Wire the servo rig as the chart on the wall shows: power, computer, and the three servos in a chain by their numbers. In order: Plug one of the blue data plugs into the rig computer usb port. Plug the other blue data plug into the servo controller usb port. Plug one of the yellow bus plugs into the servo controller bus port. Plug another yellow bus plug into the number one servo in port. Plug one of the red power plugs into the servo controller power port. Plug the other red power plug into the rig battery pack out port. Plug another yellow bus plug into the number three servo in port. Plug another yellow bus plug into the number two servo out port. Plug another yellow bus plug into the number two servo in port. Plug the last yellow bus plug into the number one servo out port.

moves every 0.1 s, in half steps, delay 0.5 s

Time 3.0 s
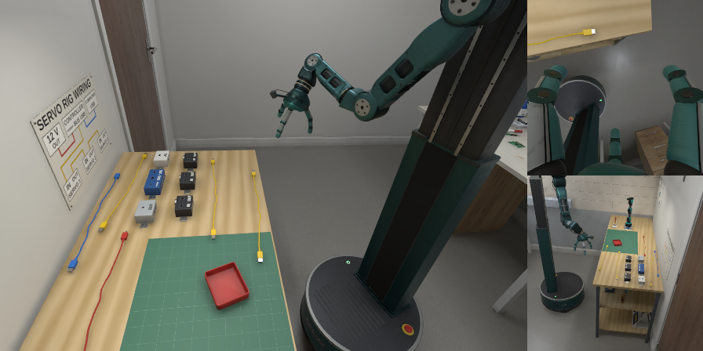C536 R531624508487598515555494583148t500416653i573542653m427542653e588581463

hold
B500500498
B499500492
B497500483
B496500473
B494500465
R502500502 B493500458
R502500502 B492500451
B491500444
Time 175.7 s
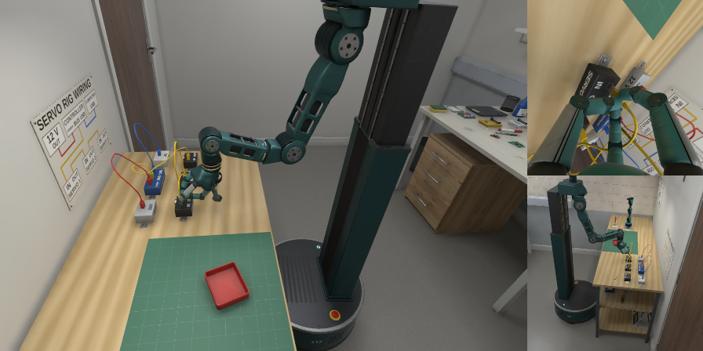C536 R441660434435575493426434488005t500503642i513507651m487507651e527619456

hold
hold
hold
R502512500
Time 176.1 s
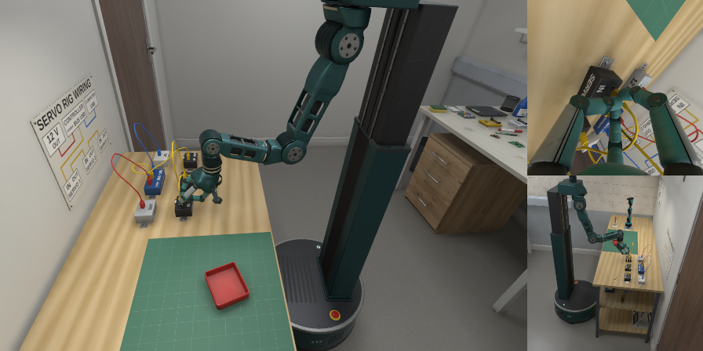C536 R441662434434575493426434488006t500503641i513507651m487507651e528619456

R502518500
R502522500
R502526500
R502530500
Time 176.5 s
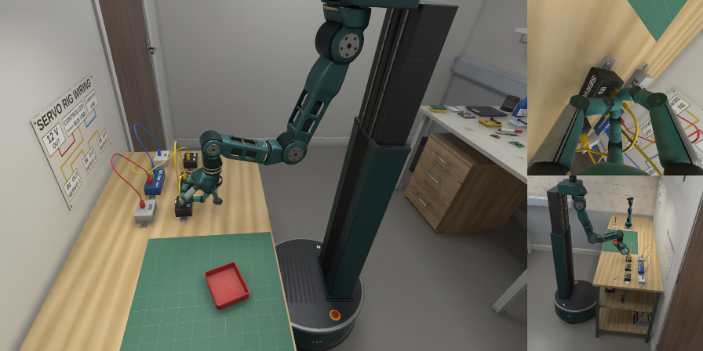C536 R441663434434575493426433488006t500503642i513507651m487507651e528619456

R504530499
R504528501
hold
hold
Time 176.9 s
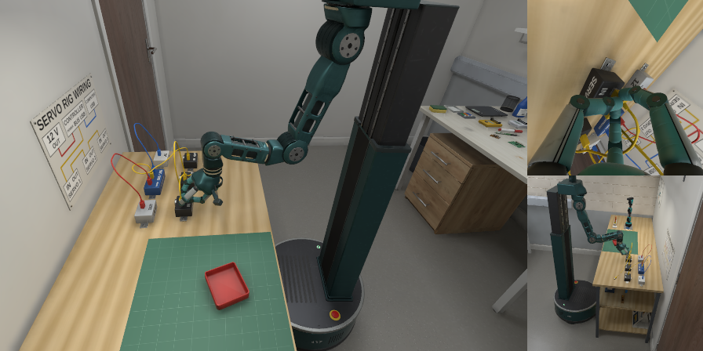C536 R441664434433574492427432488006t500504641i513508651m487507651e529619456

R502514500t500504497i479488487m521488487
R500504500t500500501i499500500m501500500
R498502500t500499500i501500500m499500500
Rt500498500i501500500m499501500
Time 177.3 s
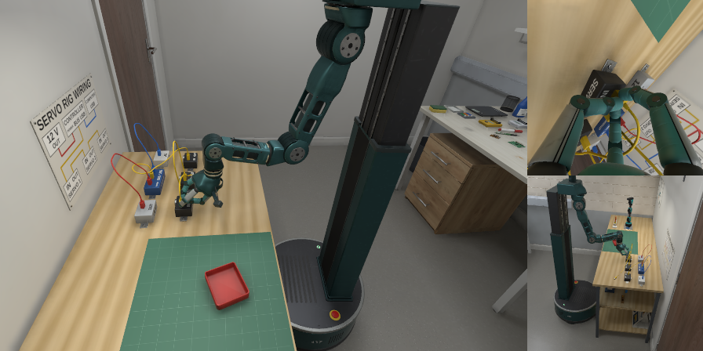C536 R441665434432573493428432488006t500504641i513508651m487507651e529619456

R500500500t500497500i501500500
R502496500t500497500i501501499m498501499
R506492501t500497500i503502499m497502499
R510488501
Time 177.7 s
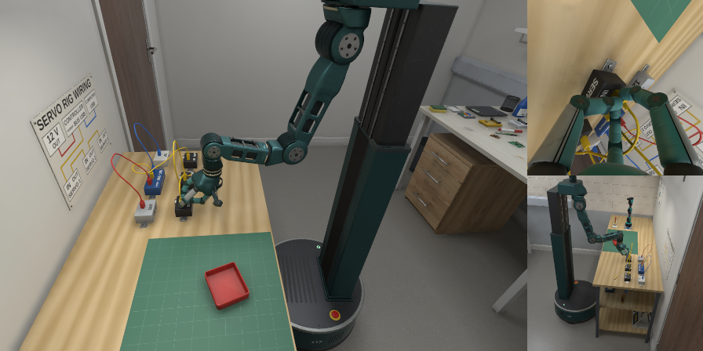C536 R441664434434574493426433488008t500504641i514508652m486508651e529619456

R520486503i501501500
R530484504t500489506i500500501m500500501
R542484506t500484509i501500502m499500502
R548482507t500484508
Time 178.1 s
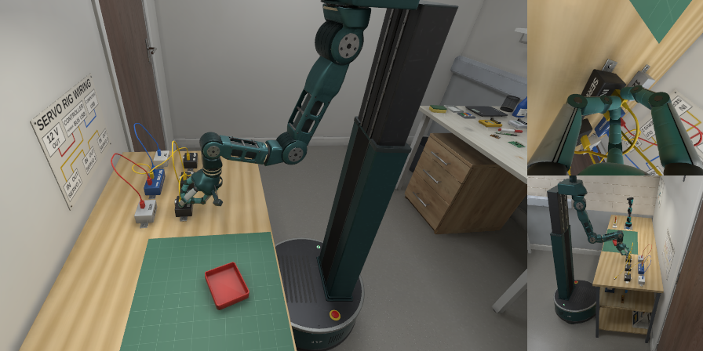C536 R442664434434575493426434488008t500501641i516509651m484509651e528619456

R557480508497500504500t500489505i501501501
R561478510501496508500t500494503m499500500
R543480522516478512500t500496502
R519482537535458513500
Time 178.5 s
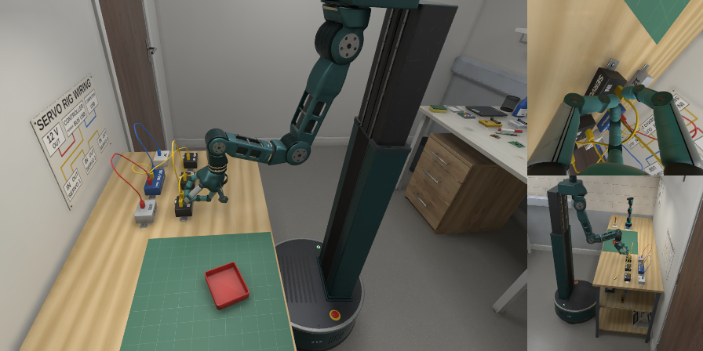C536 R447661434434575493426434488015t500494645i518510651m482510651e532620457

R502482557543452508500
R498478570546454504500
R497476578546460500500
R497476580547466496500
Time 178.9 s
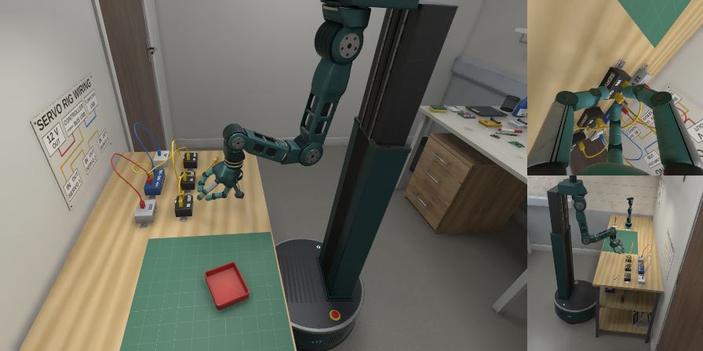C536 R459656436432572491429431485026t500480652i519511653m481511652e543622460

R495474580547468492500
R493472582548470488500
R491472583547472484500
R491472583547474480500
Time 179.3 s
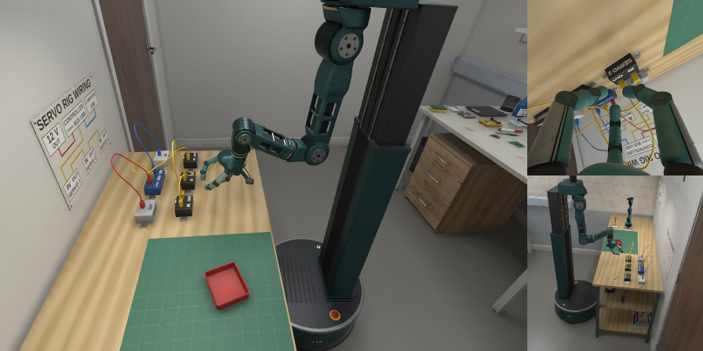C536 R460651449431572490445440442027t500478652i519511653m481511652e549623463

R488470585550476477500
R490470585550478473500
R490468585551480469500
R488468587551480467500
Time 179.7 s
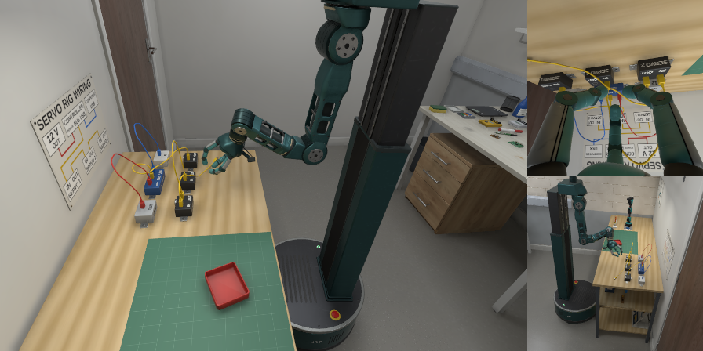C536 R460646467439579500460469414027t500478652i519511653m481511652e547623463

R488468587552482461500
R488468587552484459500
R487470579548486460500
R491474567541488463500
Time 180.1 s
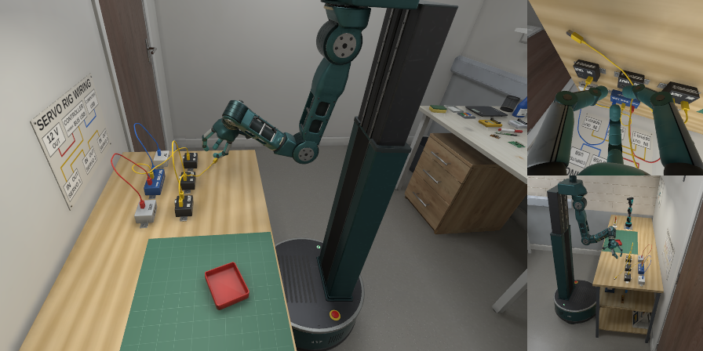C536 R459640486453586519475508404027t500478652i519511653m481511652e540622463

R493478554532490470500
R495484538525494479500
R497492520514496490500
R499498506
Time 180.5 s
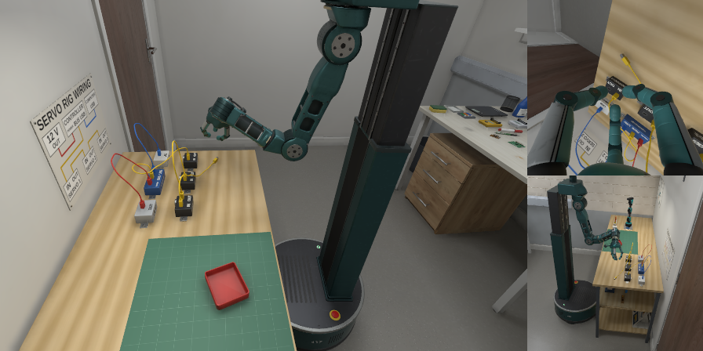C536 R457633506475585546496547412027t500478652i519511653m481511652e531620464

hold
hold
R500504500
R500512500e500512500
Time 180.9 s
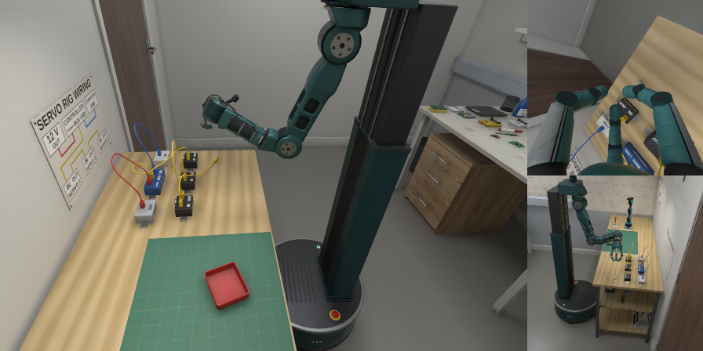C536 R456628517489577563513564424027t500478652i519511653m481511652e527619465

R500526500e498526500
R500538500e498538500
R498546500e500542500
R498552500e502544500
R500550500e502544500
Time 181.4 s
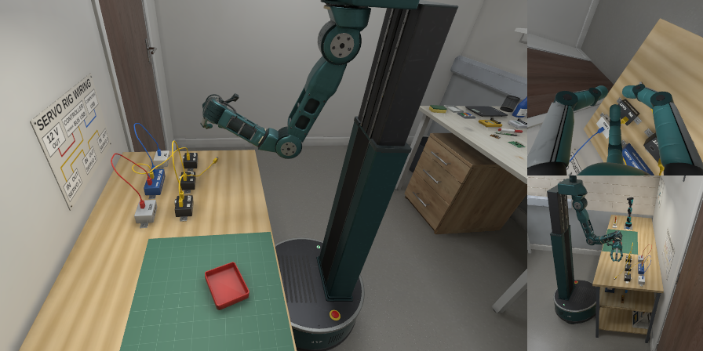C536 R456628517489577563513564425027t500478652i519511653m481511652e527619465

R502544500e500542500
R500540500e500542500
R500542500e500542500
R500542498e500542500
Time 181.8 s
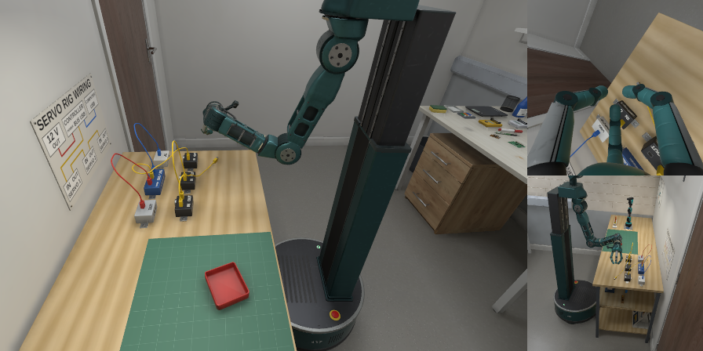C536 R456636517489577563513564425027t500478652i519511653m481511652e527626465

R500540498e498542500
R500540500e498542500
R500542500e500542500
R500542500e500542500
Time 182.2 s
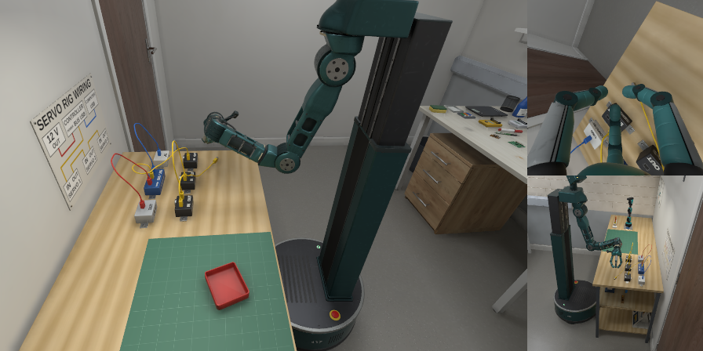C536 R456647517489577563513564425027t500478652i519511653m481511652e527636465

R500542500e498542500
R500536500e496542499
R500524500e494536499
hold
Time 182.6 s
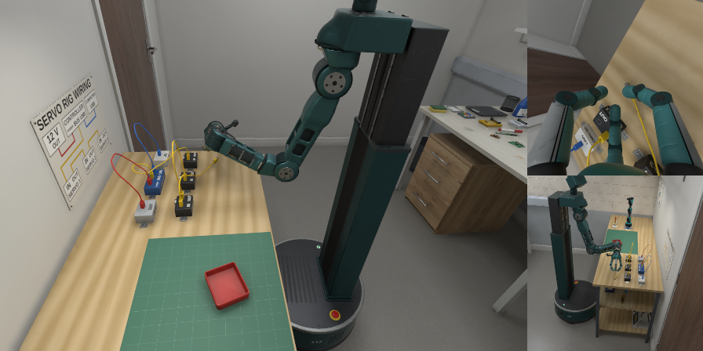C536 R456656517489577563513564425027t500478652i519511653m481511652e527645465

hold
hold
hold
hold
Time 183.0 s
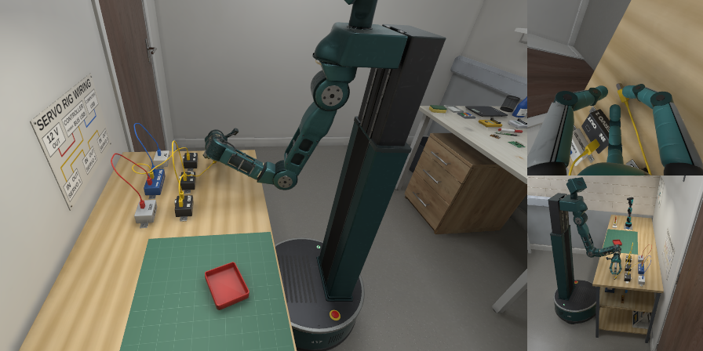C536 R456665517489577563513564425027t500478652i519511653m481511652e527654465

hold
hold
hold
R491512505
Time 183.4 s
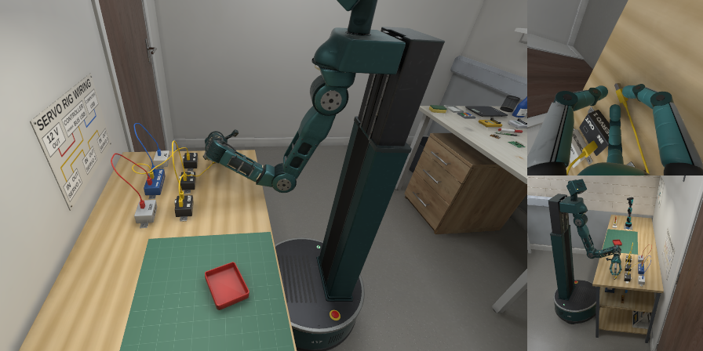C536 R456665517489577563513564424027t500478652i519511653m481511652e527656465

R483524510502502500500
R487528506
R496526501500500500500
R500518500
R502510500
hold
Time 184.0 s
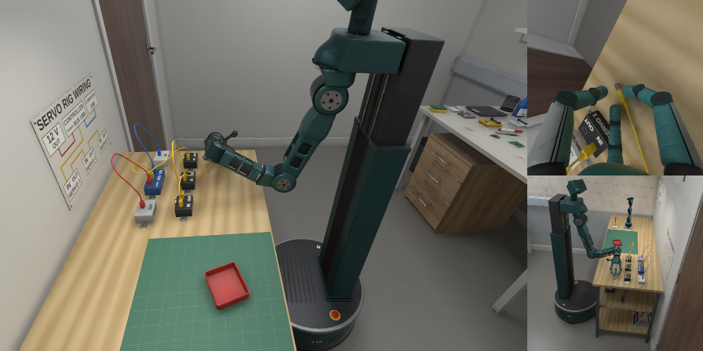C536 R455667518489577563513564425027t500478652i519511653m481511652e527656465

R500502500
Rt500503500i498499500m502499500
Rt500508500i493496500m507496500
Rt500504500i497499500m503498500
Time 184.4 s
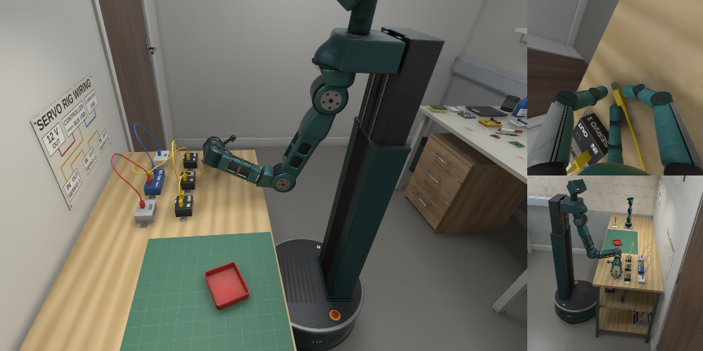C536 R454672518489576564513565425027t500478652i519511653m481511652e526656465

Rt500509496i488493494m512493494
Rt500519489i475485483m525486484
Rt500529481i465480469m535480470
Ri464479467m535480468
Rt500518488i464479466m535480468
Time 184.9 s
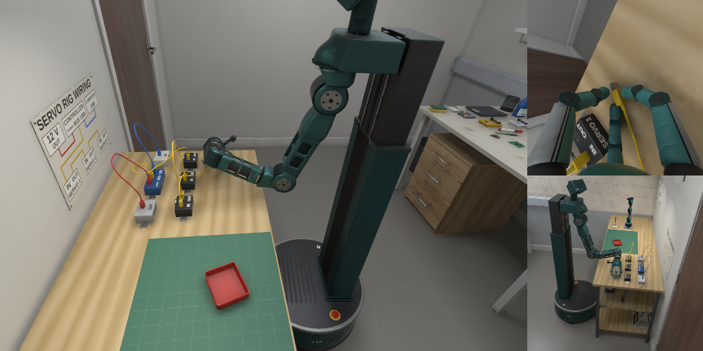C536 R454672518489576564513565425019t500483652i516509653m484509652e527656465

Rt500515490
Rm535481468
Ri463480465
Ri463480465m535481467
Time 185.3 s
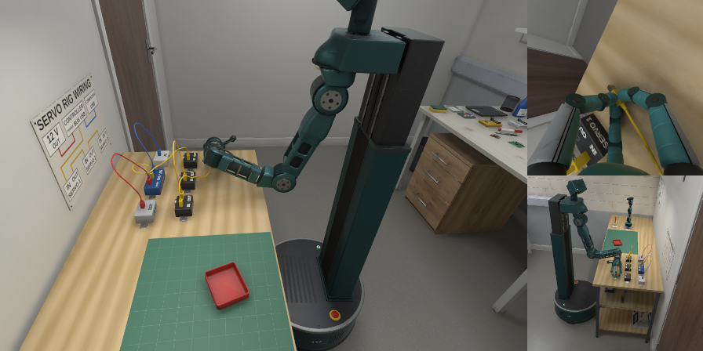C536 R454672518489576564513565425004t500496646i511506650m489506650e527656465

Ri463480465m536481467
Rt500514491i463481465m536482467
Ri463481465m536482467
Ri463481465m536482467
R500492500i462481464m536482467
R498480502496500499500i462481464m537482466
R493470505482500502500i462482464m537483467
R486466510463500503500t500513492i462482464m537483467
R475464517451500501500i462482464m537483467
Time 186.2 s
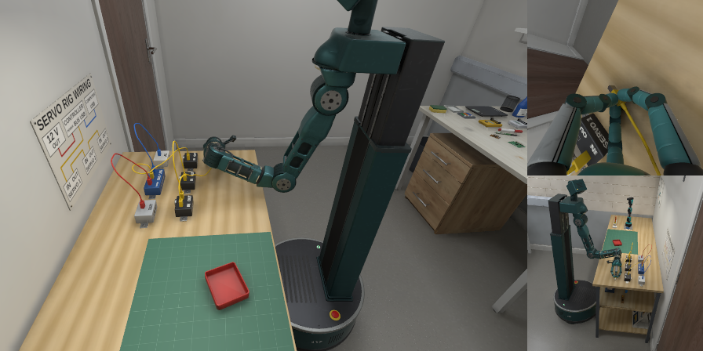C536 R454672518489576564513565425003t500496646i511506650m489506650e527656465

R467464520448502497500i461482463m537483466
R462464515447502489500t500512492i461482463m537483466
R460466509448502483500i461482463m538483466
R461468507450504479500i461482462m538483465
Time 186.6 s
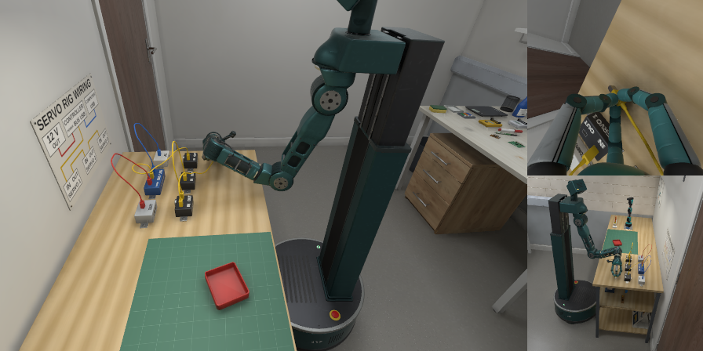C536 R453668519488582556512557419003t500496646i511506650m489506650e524656466

R463470505453504477500t500511493i461482462m538483465
R465472503455502476500i461482462m538484465
R467474504459502478500i460482462m538484465
R467476504460502482500t500510494i460482461m538484464
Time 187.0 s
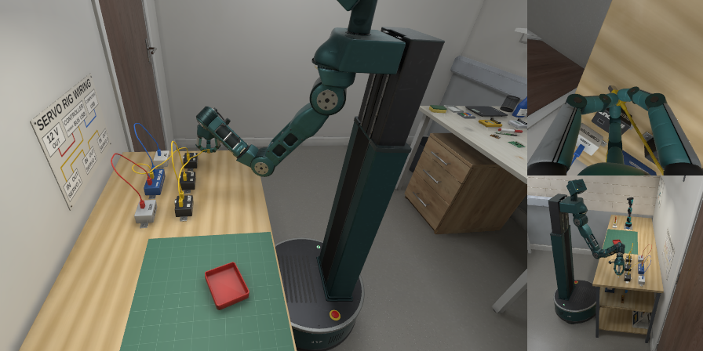C536 R446661521493597521513522403003t500496646i511506650m489506650e508647476

R469478504461500489500i460482461m538484464
R469478504460500497500i460482461m539484464
R469476502461500507500t500509495i460482460m539484464
R471474502464502515500i460482460m539484464
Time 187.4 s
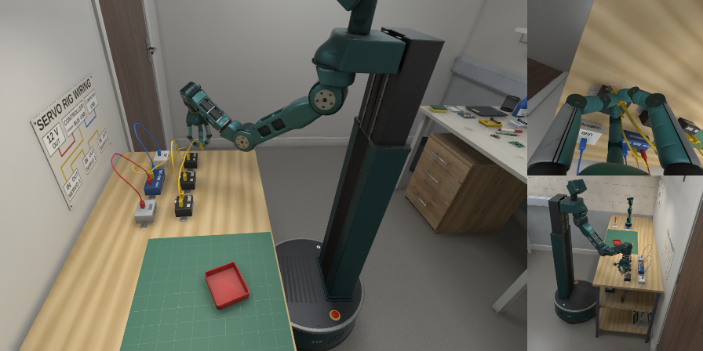C536 R439655521511598486511485402003t500496646i511506650m489506650e491628489

R476478501467502522500i459482459m539484463
R482482498473502523500i459482459m539484463
R486488496481502520500t500508495i459482459m539484462
R492494499490502511500t500508496i459483460m540484463
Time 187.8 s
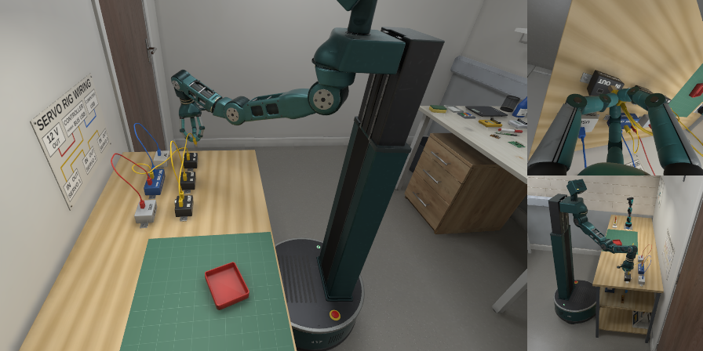C536 R432649521517589457509455411003t500496646i511506650m489506650e482607499

Ri459483459m540484462
Rt500507496i459483459m540484462
Ri459483459m540484462
Rt500507496i459483459m540484462
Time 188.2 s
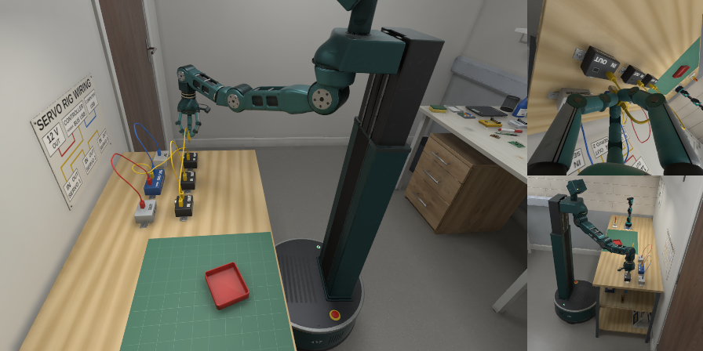C536 R427644520504579438516439423003t500496646i511506650m489506650e483597507

R500510498i459483459m540484462e500512500
R500526498t500506497i459483459m540485462e500528500
R500542500i459483459m540485462e500540500
R500546500i459483459m540485462e500544500
R500544500t500506498i459484459m540485462e500542500
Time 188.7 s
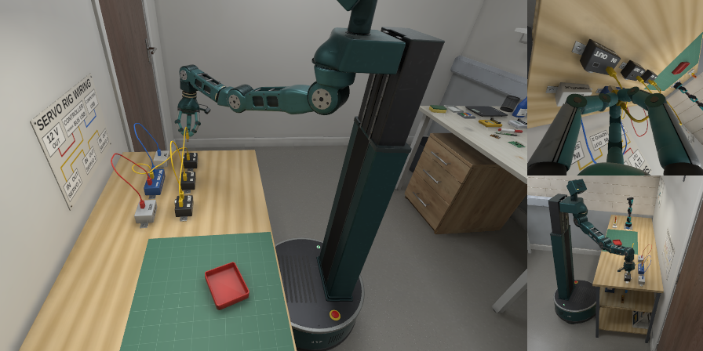C536 R426644520501577436518437424003t500496647i511506650m489506650e484598508

R500532500t500505498i459484459m540485462e500536502
R500516500i459484459m540485462e500522502
Ri459484458m540485461
Ri458484458m540485462
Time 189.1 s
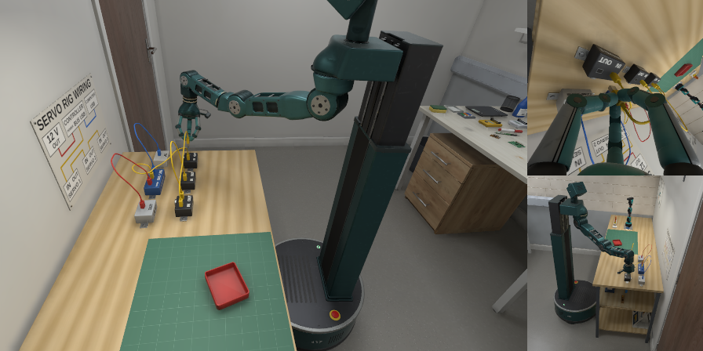C536 R426651520502577436518437424003t500496647i511506650m489506650e484604508

Rt500505498i459484458m540485462
Rt500504498i459484458m540486462
Ri459484458m540486462
Ri458484458m540486462
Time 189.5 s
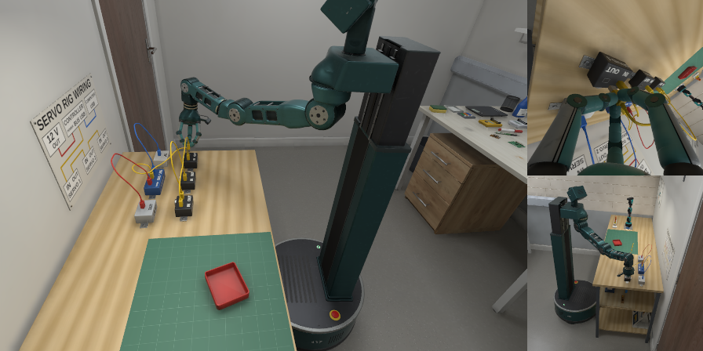C536 R426656520501577436518437424003t500496647i511506650m489506650e484611508

Rt500503499i459484459m540486463
Ri459485459m540486463
Ri459485459m540486463
Ri458484458m540486462
Ri458484458m540486462
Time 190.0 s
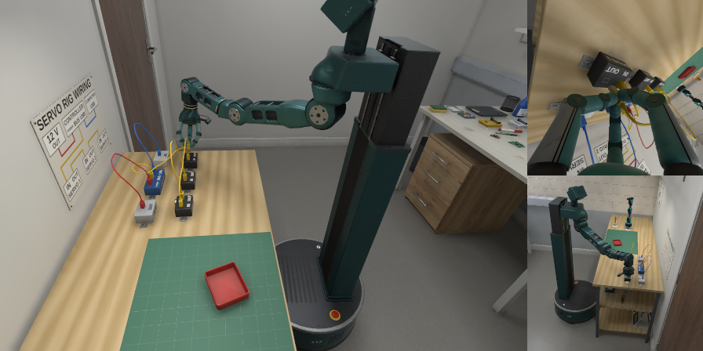C536 R426656520501577436518437424003t500496647i511506650m489506650e484611508

Rt500502500i458485459m540487463
R500502500502500500500i459485459m540487463
R498508500508502499500i458485459m540487463
R498514498512502498500i458485457m541487462
R498514498i458485457m541487462
R500514500i458485458m541487462
R502512500i458485459m540487463
R502512500i458485458m540487463
R500512500i458485458m541487462
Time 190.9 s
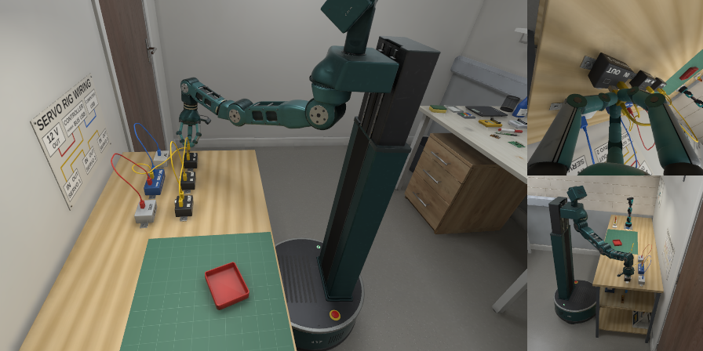C536 R426657520501579438517439423003t500495647i511506650m489506650e484613508

R500514500i458485457m541487462
R500514500i458485458m541487462
R500512500i458485459m540487463
Ri458485458m540487463
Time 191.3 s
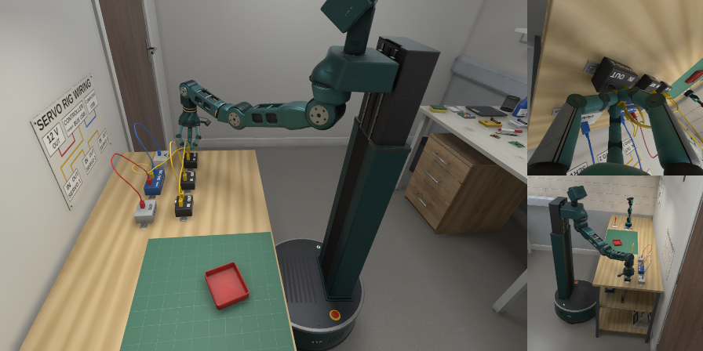C536 R426660520502581441516442421003t500495647i511506650m489506650e484615506

Ri458485458m541487462
Ri458485458m541487462
Ri458485458m540487463
R500510500i458485458m540487463
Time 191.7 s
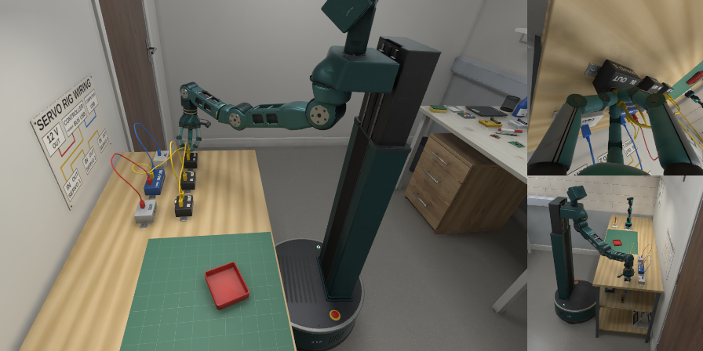C536 R426662520501581441517442421003t500495647i511506650m489506650e484615506

R498516500i458485458m540487463
R498520500i459485459m540487463
R498524500i459486460m540488464
R498528500i459486460m540488464
R498530502i459486460m540488464
R500530502t500519485i465480468m533481470
hold
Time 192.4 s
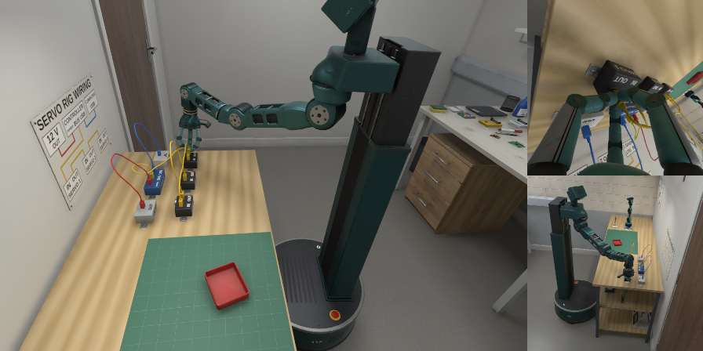C536 R426663520501581441517442421003t500495647i511506650m489506649e484615506

Rt500518486
Rt500515489
Rm533481471
R500520498t500509494i477487484m522487485
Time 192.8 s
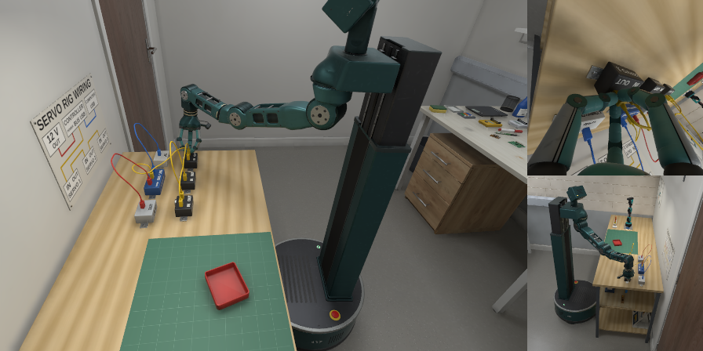C536 R426664520501580441517441421003t500496647i511506650m489506649e484614506

R500510498t500501499i495497498m504497498
R500504498t500499500i501500500m499500500
R500504498t500498500
R500502498t500498500i501501499m499500499
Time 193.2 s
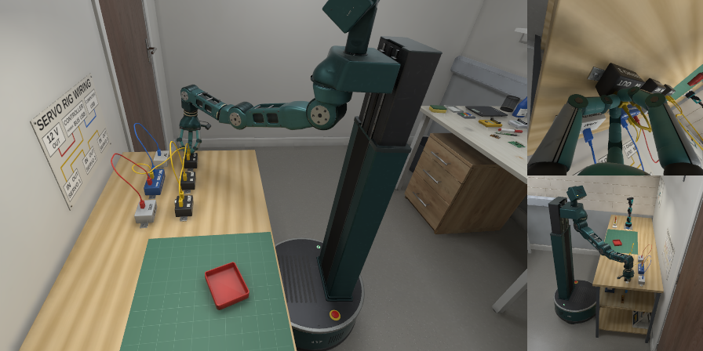C536 R426665520501581441517442421001t500499644i511506650m489506649e484615507

R502498500t500497501i501501500m499501500
R500494502t500496501i503502500m498501500
R501490508t500497500m498501500
R502486514i501501500
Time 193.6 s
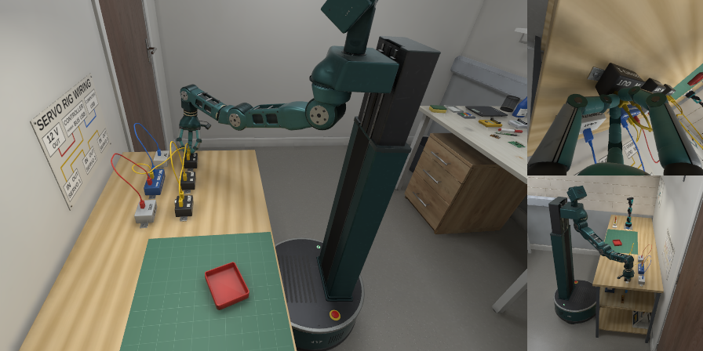C536 R426665520502581441516442421004t500498644i513507651m487507650e484615506

R503484521t500493503i502501501m498501501
R506484529
R515484538t500492504i502501501
R527482542t500492504i502501501m498501501
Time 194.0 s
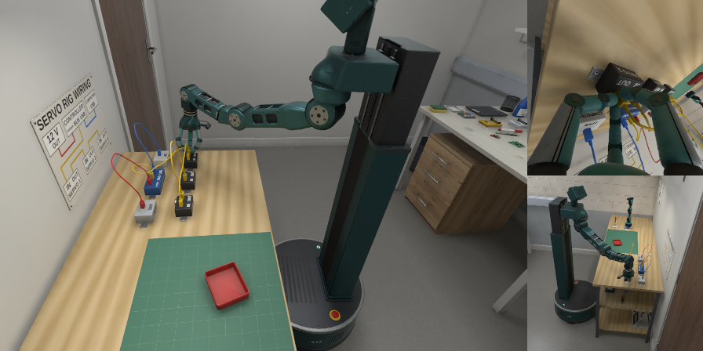C536 R426664520502581441516442421010t500495645i515509651m486508650e484615506

R542478544t500492504i502501501
R552474547500502500500m498501502
R555470554502508500500t500496501m498501501
R554468562504514503500
